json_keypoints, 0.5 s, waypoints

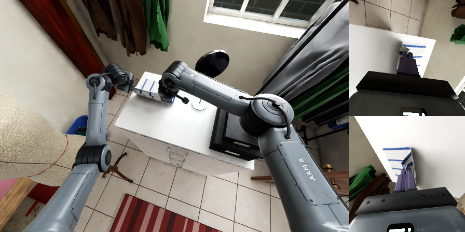R 646 35 1148, 46 8 -88, -86 29 -42, 3. L 714 245 1146, 44 1 -90, 86 -28 42, 3. Base. Head 0 63. Camera 223 0 1733, 45 0 -89, 0 -100 0
{"right": {"points": [590.5, 25.8, 1254.2, 655.5, 31.9, 1152.9, 635.9, 38.4, 1143.3]}, "left": {"points": [660.7, 243.6, 1253.8, 723.7, 242.1, 1151.0, 704.0, 248.6, 1141.4]}, "base": [0.0, 0.0, 0.000], "head": [-0.002, 1.098]}

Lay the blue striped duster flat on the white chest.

{"right": {"points": [554.1, 26.7, 1186.9, 558.0, 62.1, 1071.6, 535.0, 69.7, 1075.8]}, "left": {"points": [627.0, 248.1, 1187.7, 626.7, 273.7, 1069.8, 603.6, 281.2, 1074.1]}, "base": [-0.1, 0.0, 0.000], "head": [-0.004, 1.099]}
